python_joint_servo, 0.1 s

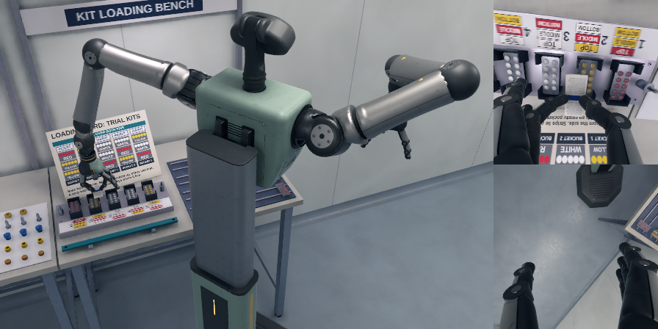R joints -27 128 32 129 -66 25 64, 411 -313 399, 0 0 -100, 0 100 0, 126, tips 0 -75 145, 23 74 147, 0 74 147, -23 74 147. L joints 41 114 -140 95 7 13 40, -87 658 101, 1 0 -100, -84 55 -1, 15, tips 0 14 145, 23 -81 144, 0 -19 147, -23 -78 145. Torso joints 943. Base. Camera -956 -644 1312, 67 44 -60, 56 -83 1
right.servo_j([-0.480, 2.242, 0.561, 2.246, -1.160, 0.432, 1.111])
right.gripper.move(0.126)
right.move_thumb(0.000, -0.075, 0.145)
right.move_index(0.023, 0.074, 0.147)
right.move_middle(0.000, 0.074, 0.147)
right.move_ring(-0.023, 0.074, 0.147)
left.servo_j([0.711, 1.981, -2.447, 1.658, 0.126, 0.222, 0.704])
left.gripper.move(0.015)
left.move_thumb(0.000, 0.014, 0.145)
left.move_index(0.023, -0.081, 0.144)
left.move_middle(0.000, -0.019, 0.147)
left.move_ring(-0.023, -0.078, 0.145)
torso.move(0.943)
base.move(0.000, 0.000, 0.000)

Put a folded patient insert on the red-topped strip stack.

right.servo_j([-0.483, 2.244, 0.561, 2.245, -1.159, 0.430, 1.111])
left.servo_j([0.722, 1.957, -2.522, 1.605, 0.189, 0.247, 0.713])
left.gripper.move(0.001)
left.move_thumb(0.000, 0.001, 0.139)
left.move_middle(0.000, 0.003, 0.138)
